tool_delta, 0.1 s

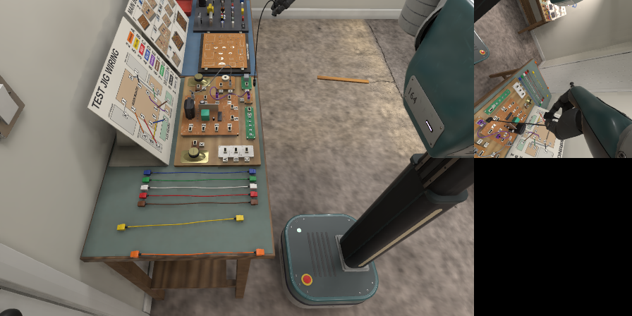R 108 390 761, -56 83 -2, 3 -1 -100, 2, tips 17 36 124, 16 61 125, 7 45 63, -10 42 56, -22 42 51. Base. Camera 1550, 1 82 57, 100 -1 0

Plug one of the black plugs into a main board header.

R524471497500496500498t503522491i504476490m500500500r500499501l500500500 B500500500
